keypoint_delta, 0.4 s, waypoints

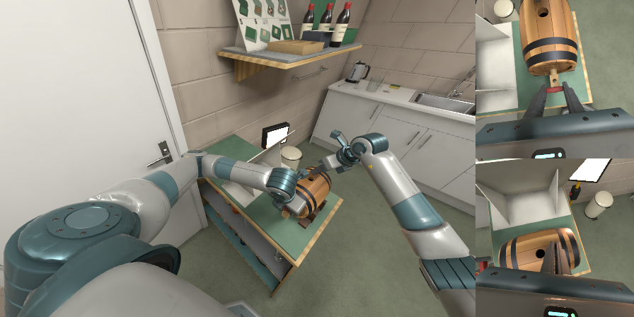R 344 513 491, -17 88 44, 93 0 36, 4. L 196 574 347, 29 92 26, 68 0 -74, 41. Base. Camera 738, 0 66 75, 100 0 0

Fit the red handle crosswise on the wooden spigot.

R500508501497500495505500499 L513508515495499508509499493 B500500500
